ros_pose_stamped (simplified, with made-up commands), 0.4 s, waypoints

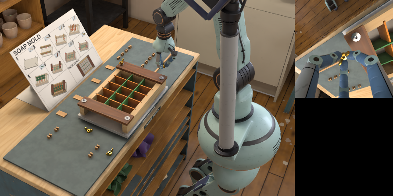R 317 -93 133, -1 -2 -100, 89 46 -2, 11, tips 0 -14 147, 12 7 146, -10 6 146. Base. Camera -287 1176 1168, 35 -66 -66, -88 -48 1
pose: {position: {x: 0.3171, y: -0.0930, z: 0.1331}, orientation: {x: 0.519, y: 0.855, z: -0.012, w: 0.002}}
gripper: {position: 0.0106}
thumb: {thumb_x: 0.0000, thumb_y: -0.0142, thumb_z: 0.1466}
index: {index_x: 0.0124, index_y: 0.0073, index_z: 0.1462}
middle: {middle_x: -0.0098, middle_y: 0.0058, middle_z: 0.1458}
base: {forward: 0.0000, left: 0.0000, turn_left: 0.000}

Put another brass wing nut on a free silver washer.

pose: {position: {x: 0.3097, y: -0.0722, z: 0.1504}, orientation: {x: 0.140, y: 0.990, z: -0.025, w: -0.010}}
gripper: {position: 0.0000}
thumb: {thumb_x: 0.0000, thumb_y: -0.0077, thumb_z: 0.1436}
index: {index_x: 0.0075, index_y: 0.0007, index_z: 0.1432}
middle: {middle_x: -0.0070, middle_y: 0.0022, middle_z: 0.1441}
